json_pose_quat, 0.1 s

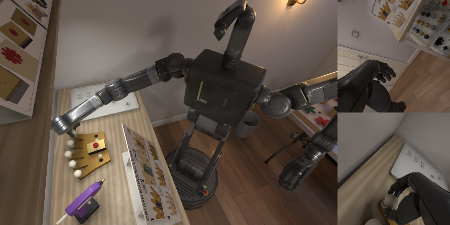R 430 -633 59, -1 0 -100, -60 -80 1, 29, tips 15 23 124, 25 66 126, 6 67 125, -10 42 57, -22 42 51. L 113 434 162, 36 27 -89, -77 63 -11, 60, tips 15 -9 124, 21 -84 125, 4 -84 125, -12 -85 122, -27 -84 111. Base. Camera 632 90 896, -58 -31 -75, -53 85 5
{"right": {"position": [0.430, -0.633, 0.059], "rotation": [0.003, 0.949, -0.315, -0.002], "gripper": 0.029, "thumb": [0.015, 0.023, 0.124], "index": [0.025, 0.066, 0.126], "middle": [0.006, 0.067, 0.125], "ring": [-0.010, 0.042, 0.057], "little": [-0.022, 0.042, 0.051]}, "left": {"position": [0.113, 0.434, 0.162], "rotation": [0.226, -0.428, 0.874, 0.046], "gripper": 0.060, "thumb": [0.015, -0.009, 0.124], "index": [0.021, -0.084, 0.125], "middle": [0.004, -0.084, 0.125], "ring": [-0.012, -0.085, 0.122], "little": [-0.027, -0.084, 0.111]}, "base": [0.000, 0.000, 0.000]}

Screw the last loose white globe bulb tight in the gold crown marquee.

{"right": {"position": [0.431, -0.633, 0.058], "rotation": [0.001, 0.956, -0.295, -0.002], "gripper": 0.031, "thumb": [0.015, 0.021, 0.124], "middle": [0.006, 0.068, 0.125], "ring": [-0.009, 0.042, 0.057]}, "left": {"rotation": [0.225, -0.428, 0.874, 0.045], "index": [0.021, -0.084, 0.126], "ring": [-0.012, -0.086, 0.122], "little": [-0.028, -0.087, 0.109]}}
